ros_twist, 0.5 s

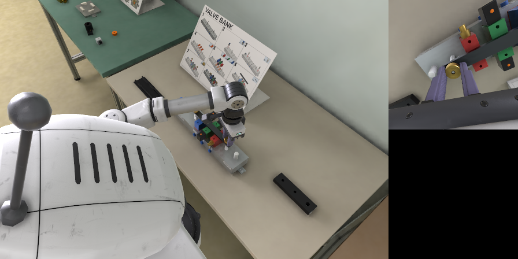R 616 212 104, 0 0 -100, 26 97 0, 24. Base. Camera 176 -176 937, 36 48 -80, 80 -60 0

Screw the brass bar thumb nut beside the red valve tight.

twist: {linear: {x: 0.000, y: 0.000, z: 0.000}, angular: {x: 0.00, y: 0.00, z: 0.01}}
gripper: {position: 0.039}
cmd_vel: {linear: {x: 0.000, y: 0.000}, angular: {z: 0.000}}
